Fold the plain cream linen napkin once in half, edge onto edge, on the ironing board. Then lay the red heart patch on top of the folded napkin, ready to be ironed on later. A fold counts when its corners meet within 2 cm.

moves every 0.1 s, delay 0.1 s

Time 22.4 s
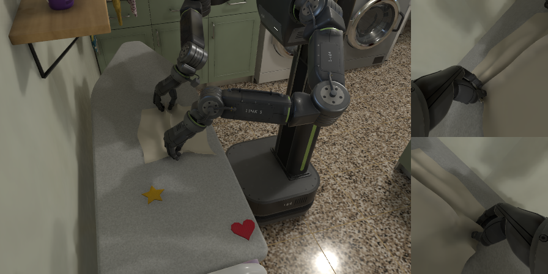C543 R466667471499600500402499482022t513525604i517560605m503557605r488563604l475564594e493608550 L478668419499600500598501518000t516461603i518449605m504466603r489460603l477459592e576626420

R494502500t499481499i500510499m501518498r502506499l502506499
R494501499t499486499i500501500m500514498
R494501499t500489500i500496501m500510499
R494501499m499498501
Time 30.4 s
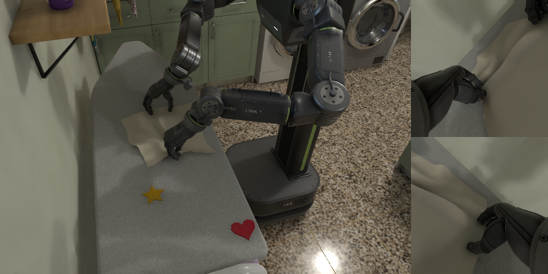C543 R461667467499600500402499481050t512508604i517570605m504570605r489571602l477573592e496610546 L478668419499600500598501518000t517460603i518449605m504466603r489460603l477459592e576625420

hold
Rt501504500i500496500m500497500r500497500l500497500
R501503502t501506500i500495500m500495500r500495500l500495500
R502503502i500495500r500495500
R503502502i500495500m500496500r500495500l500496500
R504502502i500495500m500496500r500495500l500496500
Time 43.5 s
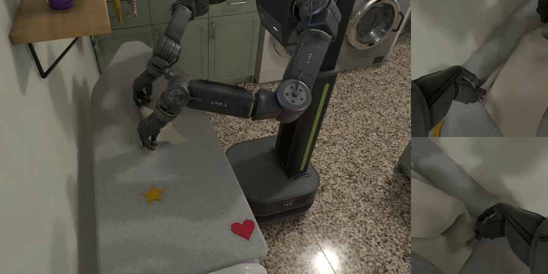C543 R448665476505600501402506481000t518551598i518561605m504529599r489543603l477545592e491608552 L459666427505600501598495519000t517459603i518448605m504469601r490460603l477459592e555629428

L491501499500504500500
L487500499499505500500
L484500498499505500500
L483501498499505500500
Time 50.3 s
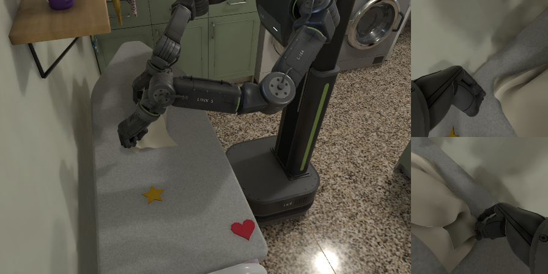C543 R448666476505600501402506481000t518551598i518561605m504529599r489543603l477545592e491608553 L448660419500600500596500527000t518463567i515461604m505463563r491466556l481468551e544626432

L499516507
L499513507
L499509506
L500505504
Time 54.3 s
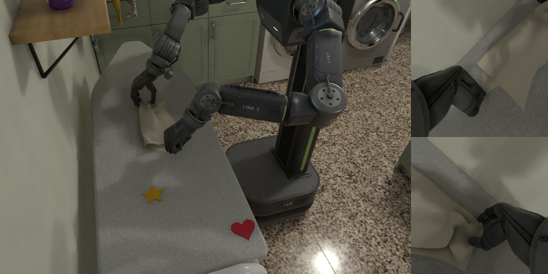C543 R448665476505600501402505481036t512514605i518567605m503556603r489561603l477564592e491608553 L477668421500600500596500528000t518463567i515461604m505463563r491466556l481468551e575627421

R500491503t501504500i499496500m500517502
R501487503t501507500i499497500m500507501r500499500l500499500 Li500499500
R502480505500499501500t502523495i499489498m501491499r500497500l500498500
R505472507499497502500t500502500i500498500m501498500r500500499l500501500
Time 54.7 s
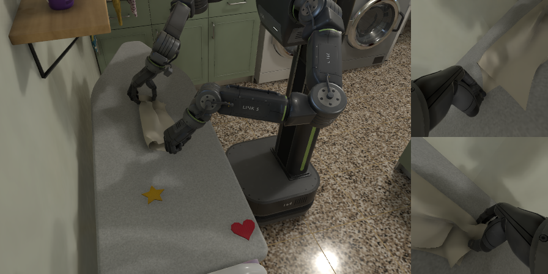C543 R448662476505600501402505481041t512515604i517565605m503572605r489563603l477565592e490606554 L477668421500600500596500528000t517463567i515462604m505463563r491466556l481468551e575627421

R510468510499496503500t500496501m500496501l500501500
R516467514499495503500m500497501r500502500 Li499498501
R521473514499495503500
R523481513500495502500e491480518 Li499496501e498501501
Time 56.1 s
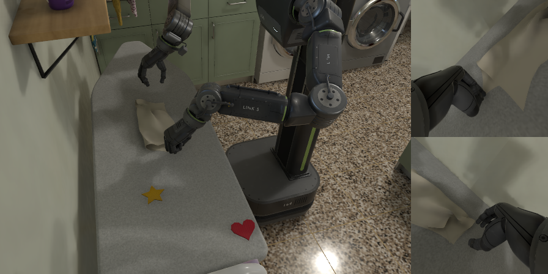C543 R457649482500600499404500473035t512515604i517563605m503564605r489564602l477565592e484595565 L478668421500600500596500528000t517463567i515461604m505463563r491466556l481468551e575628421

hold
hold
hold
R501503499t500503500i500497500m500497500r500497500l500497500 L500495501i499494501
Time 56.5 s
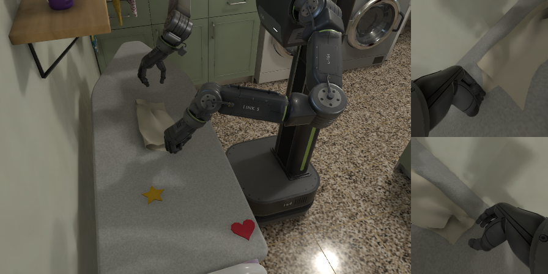C543 R456649482500600499404500473035t512515604i517563605m503564605r489564602l477565592e485595564 L478668421500600500596500528000t518463567i514460605m505463563r491466556l481468551e575628421

R502507497t500506500i500492500m500491500r500491500l500491500 L501489502
R503513495i500494500m500492500r500490500l500495500 L503481506
R503517493t500505500i500495500r500494500l500495500 L507477513i500501500
R504522492t500504500i500496500m500496500r500497500l500496500e506518486 L513481524500501500500i500502500
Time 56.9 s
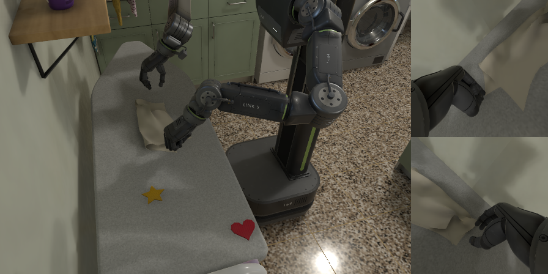C543 R457652480500600500404500473023t513521604i517557605m503556605r489555602l477559592e485596563 L478664422500600500596500528000t518463567i514458605m505463563r491466556l481468551e575627421

R504525492t500504500e507526487 L517490532e510496497
R503526494t500504499i500497499m500498499r500499500e506527489 L518499535
R503525496t501516495i500491497m500495498 L517506532
R502521498500500501500t500503499i500498499m500499499 L512510524
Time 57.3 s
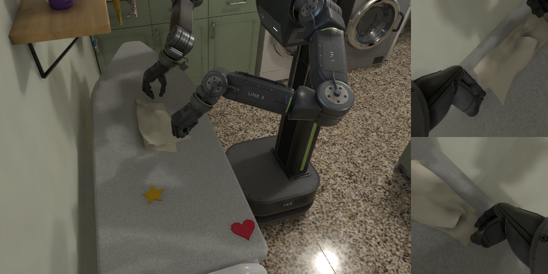C543 R458660477500600500404500473013t513526604i517552605m503552605r489554602l477555592e487603560 L483662431500600500596500527000t518463567i515461604m505463563r491466556l481468551e578625420

R501518500t501509497i500496499m500498499 L508515516
R501513501t499493503i500505502m500503502 L505515509
R501510501500500500500m500502501e502510498 L503513504
Rm500502501e502510499 L501508502
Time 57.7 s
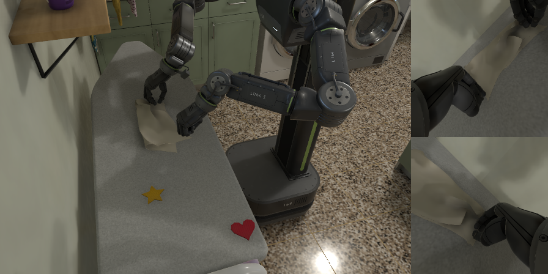C543 R458666477500600500404500473008t513531603i517550605m503552605r489553602l477555592e488607558 L486666436500600500596500527000t518463567i515461604m505463563r491466556l481468551e580626420

Ri500501500
hold
hold
hold
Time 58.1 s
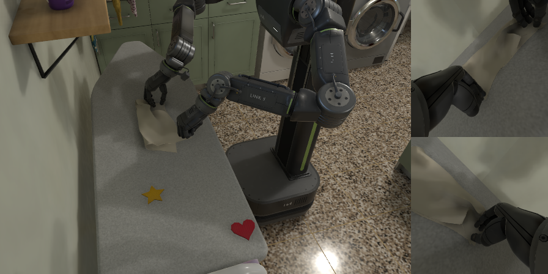C543 R458667477500600500404500473014t512526605i517553605m503553605r489553602l477555592e488609559 L486668436500600500596500527000t518463567i515461604m505463563r491466556l481468551e580627420

hold
L501500501
R501500502
R501501502t501499499 L501501499
R500501503 L501501497
L501501492
R500500504 L500501487
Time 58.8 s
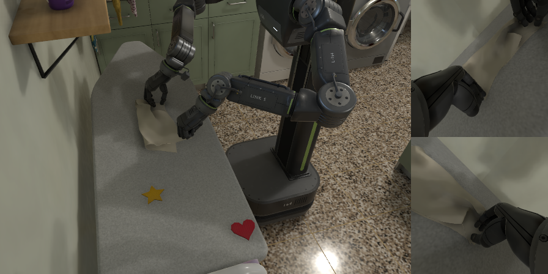C543 R458667477500600500404500473014t513526604i517553605m503552605r489553602l477555592e488609559 L486668435500600500596500527000t518463567i515462604m505463563r491466556l481468551e581627420

R500500504r500498500l500498500 L498501482
R499501504t500507498i500497499m500498499r500494500l500494500 L495501479
R499501504t501514496i500493498m500496499 L492501477
R499500504t502517494i500491497m500495498 L489501478
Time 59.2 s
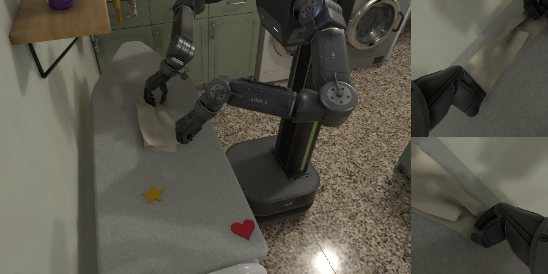C543 R457667478500600500404500473009t513529603i518551605m503551605r489550602l477551592e488609559 L485668430500600500596500527000t517463567i515463604m505463563r491466556l481468551e581626420

R500500504t501512496 L486500480i499495502
R500500503t499488504i500506502m500504501r500505500l500505500 L484501483i499494502
Rm500505502 L485501487i499495502
R500501501i500506502 L486501491i499493502
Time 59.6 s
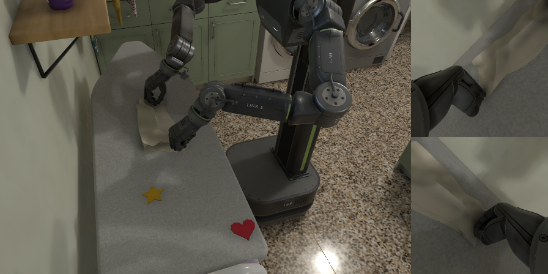C543 R457667479500600500404500473003t513533602i518548604m503550604r489550602l477552592e487609560 L480668423500600500596500527000t517463567i515463603m505463563r491466556l481468551e578627420

Ri500506502m500502501 L489500494
Rt499496501m500502501 L492501496
Ri500506501 L495501498
Rt499496501m500503501
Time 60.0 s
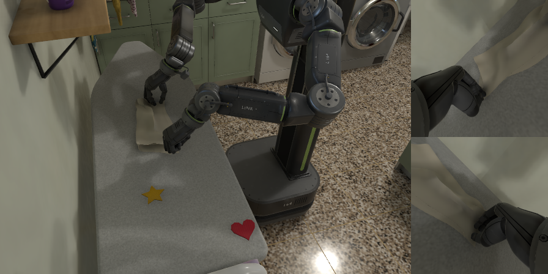C543 R457667479500600500404500473010t513528604i517550605m503551605r489553602l477554592e487609560 L477668421500600500596500527000t517463567i515462604m505463563r491466556l481468551e574628421

Rt500495501i500507502 Li499493502
hold
hold
Li498492502
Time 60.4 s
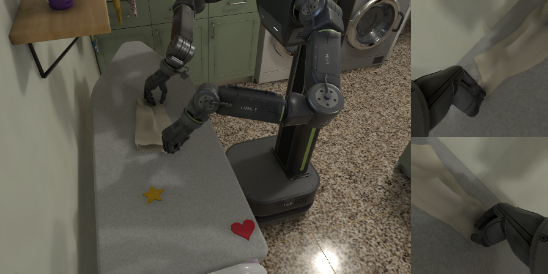C543 R457667479500600500404500473014t513526604i517552605m503553605r489553602l477554592e487609560 L476668421500600500596500527000t517463567i515462604m505463563r491466556l481468551e573628422

Ri501506501
hold
Ri501507501 Li498492502
Li498491502
Rt499497501
Li498491502
Li498490502
Ri500504501
hold
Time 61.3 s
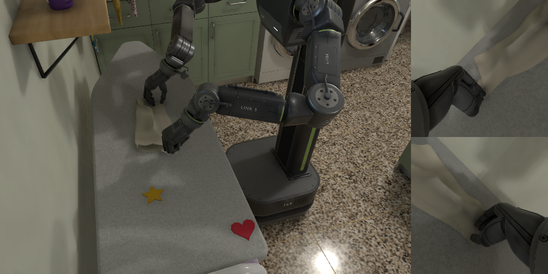C543 R457667479500600500404500473016t513526605i518554605m504553605r489553602l477554592e487609560 L476668421500600500596500527000t517463567i515460604m505463563r491466556l481468551e573628422

Li498490502
Ri500503501m499501501
Li498490502
Li498490502
Ri500502501
Rt500498500 L500500500
Rm500501500 L500494500
L499488500
Rm501501500 L495481502i499495501
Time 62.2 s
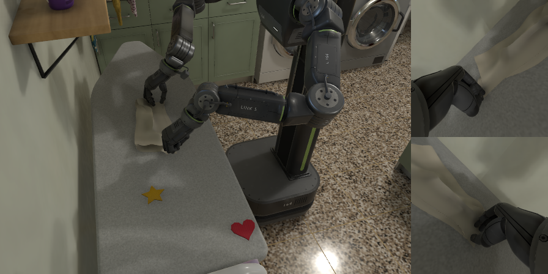C543 R457667479500600500404500473016t512525605i518553606m503553605r489553602l477554592e487609560 L476667421500600500596500527000t518463567i514455606m505463563r491466556l481468551e573628422

Rt500499500 L491478505i500503499
L483483510i501505499
Rt499500500m500499500 L479492513
Rt499500500 L481505512i500501500
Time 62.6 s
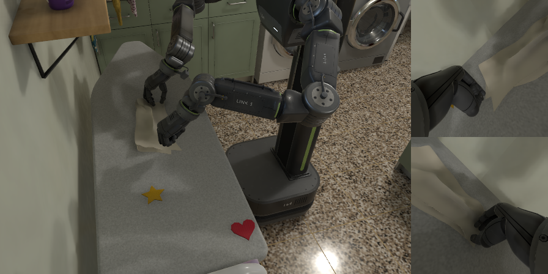C543 R457667479500600500404499473016t512525605i518553606m504553605r489553602l477554592e487609560 L472661422500600500596500527000t518463567i514459605m505463563r491466556l481468551e570627422

Rt500501500i500502500 L486513509
L493518505
L498516503
L500511502
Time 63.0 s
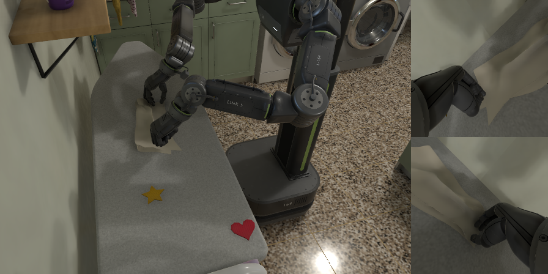C543 R457667478500600500404500473015t512525605i518553605m504553605r489553602l477554592e487609560 L468665425500600500596500527000t518463567i515460604m505463563r491466556l481468551e565630424

hold
hold
Rt501501500
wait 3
Rt501501500
Ri500501501 L500500500i500499500
Rm499500500
Ri500501500
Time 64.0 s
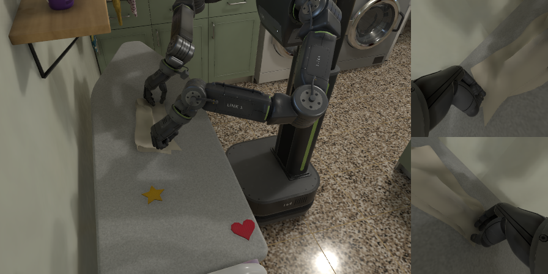C543 R457667479500600500404500473015t513526605i518553606m503553605r489553602l477554592e487609560 L468668425500600500596500527000t518463567i515461604m505463563r491466556l481468551e565631425

Rt501501500i500501500 L500499501
Rt500501500m501500500
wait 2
Li500499501
hold
Ri499500500
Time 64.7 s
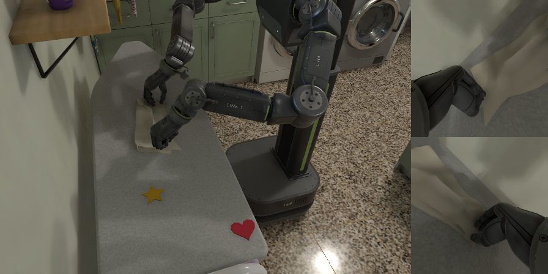C543 R457667479500600500404500473014t513526605i518553605m504552605r489553602l477554592e487609560 L468668425500600500596500527000t517463567i515461604m505463563r491466556l481468551e565631425

Rm500501500 L500500501i499499500
L500501501i499499501
L498501500
Ri501500500 L496501499
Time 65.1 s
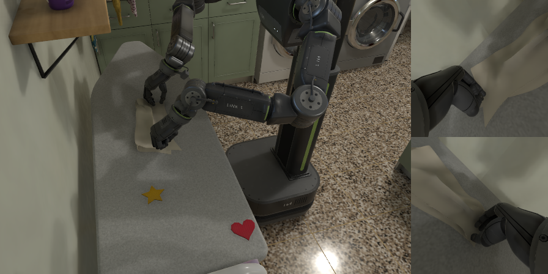C543 R457667478500600500404500473014t513526605i517553605m504553605r489553602l477554592e487609560 L468668425500600500596500527000t518463567i515461604m505463563r491466556l481468551e565631425

L493501498
Rt500500499 L491501498
L490501498
Ri500499500m500499500 L491500498
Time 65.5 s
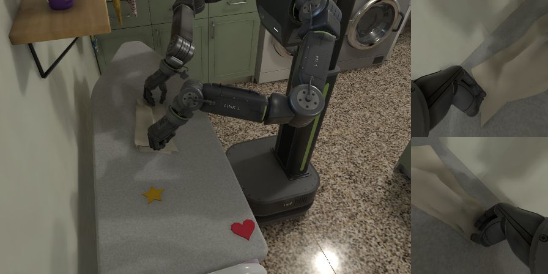C543 R457667479500600500404500473014t513526604i518553605m504553605r489553602l477554592e487609560 L466668424500600500596500527000t517463567i515463604m505463563r491466556l481468551e563632426

L492500498
L494501499
L496501500i499496501
Rt500500501
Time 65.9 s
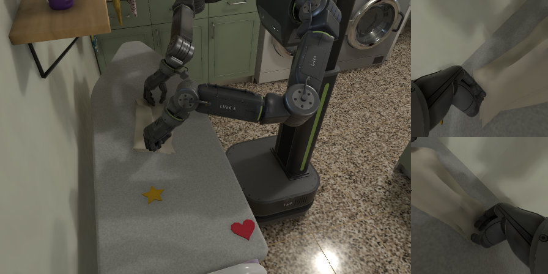C543 R457667479500600500404499473014t513526604i518552605m504552605r489553602l477554592e487609560 L463668423500600500596500527000t517463567i515463603m505463563r491466556l481468551e560632427

Li499493502
Rm499501500 Li498492502
hold
Li498492502
Li499494502
Rt500499500 Li499493502
Rm501500500
L500501500i499492502
L498501500
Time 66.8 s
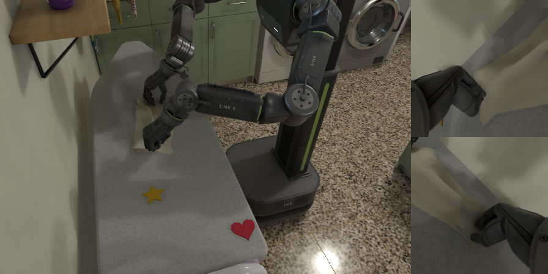C543 R457667479500600500404500473014t513527604i518553605m503553605r489553602l477554592e487609560 L463668423500600500596500527000t517463567i515462604m505463563r491466556l481468551e560632427

Rt499499500 L496501499
L493501499i498492502
Rt499498500 L492501499
L494501499i498491502
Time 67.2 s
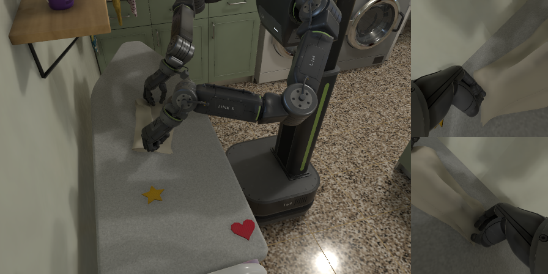C543 R457667479500600500404500473014t513526604i518553605m504553605r489553602l477554592e487609560 L461668423500600500596500527000t517463567i515461604m505463563r491466556l481468551e558632427

hold
hold
Li498491502
Rt500499501 Li498490502
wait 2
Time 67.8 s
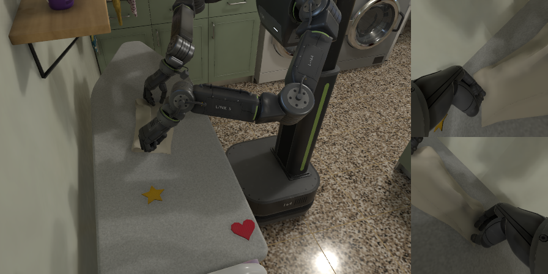C543 R457667479500600500404499473014t512526604i518552605m504553605r489553602l477554592e487609560 L460668423500600500596500527000t517463567i514460605m505463563r491466556l481468551e557632428

R501498501 L500497501
R501492502t500499500 L500492501
R501484502i499500500 L501484500
R502475503 L503476500i500499500
R505468508t500501500i500501500 L508469497i501503499
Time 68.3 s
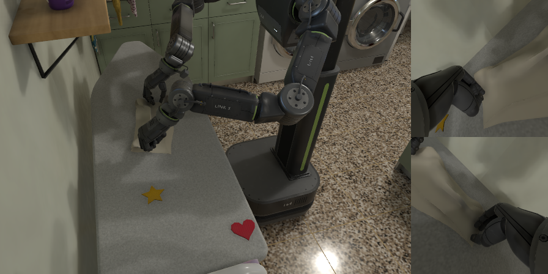C543 R457665479500600500404500473015t512525605i518552605m504553605r489553602l477554592e487608561 L460666422500600500596500527000t518463567i514455606m505463563r491466556l481468551e557631428

R507464514i501500500e492470513 L513465494i501504499
R511464523e491460519 L521466487e504493493
R514464530e491452525 L528468482e522484486
R517465536e493448529 L534470478e529478483
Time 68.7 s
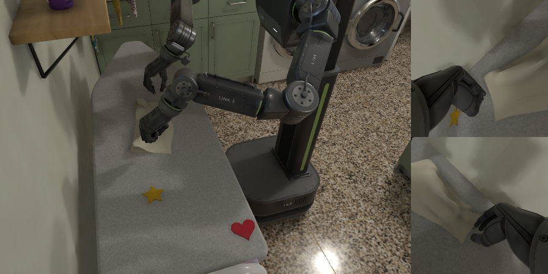C543 R459655482499600499404499473014t512526605i518553605m504553605r489553602l477554592e484600565 L463656420500600500596500527000t518463567i515460605m505463563r491466556l481468551e559628425

R518467538e497448529 L536472477e534470480
R516471535e501452525 L533476479e529475485
R513477529e504460519 L526481484e523481490
R508485519e504474511 L516489490
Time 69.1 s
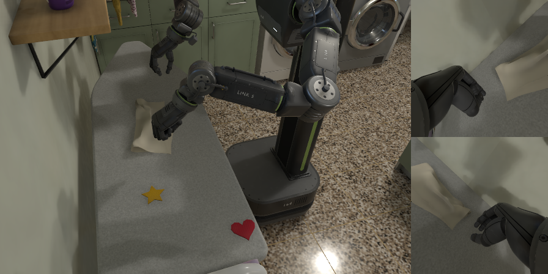C543 R464644493499600499404499473014t512526605i518552605m504553605r489553602l477554592e483583575 L474647412500600500596500527000t518463567i515460605m505463563r491466556l481468551e569620419

hold
hold
hold
hold
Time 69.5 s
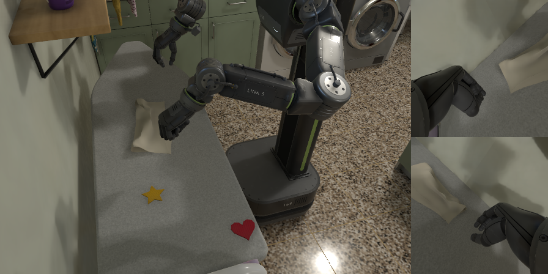C543 R466640497500600500404500473014t512526605i518552605m504553605r489553602l477554592e484576578 L477644410500600500596500527000t518463567i515460605m505463563r491466556l481468551e573618418

hold
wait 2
L502499502
hold
hold
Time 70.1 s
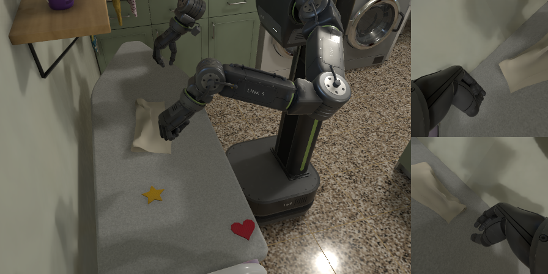C543 R466640497500600500404500473014t512526605i518552605m504553605r489553602l477554592e484576578 L477644410500600500596500527000t518463567i515460605m505463563r491466556l481468551e573618418

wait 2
Lt500500502i499498501
Lt499502515i498486503
Lt498516532i498468503
Lt496536533i498458499l501499500
